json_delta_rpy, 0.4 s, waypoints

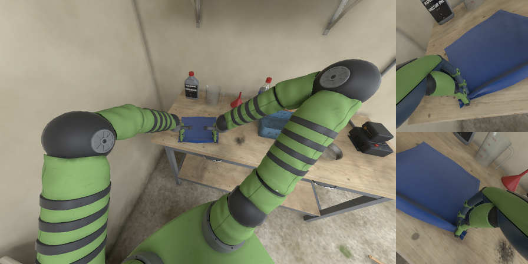R 444 -394 17, -7 4 -100, 86 -51 -8, 4, tips 15 33 146, 22 51 142, 6 53 142. L 554 -211 17, -7 4 -100, -86 51 8, 3, tips 15 -32 146, 22 -50 142, 6 -51 142. Camera 40 -41 670, 58 -33 -74, -49 -87 0

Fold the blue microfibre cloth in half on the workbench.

{"right": {"position": {"x": 1.4, "y": -1.1, "z": 1.8}, "rotation": {"roll": 0.0, "pitch": 0.0, "yaw": -0.1}, "grip": 0.00, "thumb": {"thumb_x": 0.8, "thumb_y": 12.9, "thumb_z": -1.1}, "index": {"index_x": -1.0, "index_y": -6.0, "index_z": -2.0}, "middle": {"middle_x": 0.0, "middle_y": -4.0, "middle_z": -1.0}}, "left": {"position": {"x": 2.0, "y": -0.4, "z": 1.8}, "grip": 0.00, "thumb": {"thumb_x": 1.0, "thumb_y": -13.3, "thumb_z": -1.2}, "index": {"index_x": -0.5, "index_y": 8.0, "index_z": -1.4}, "middle": {"middle_x": 0.1, "middle_y": 4.9, "middle_z": -0.6}}}
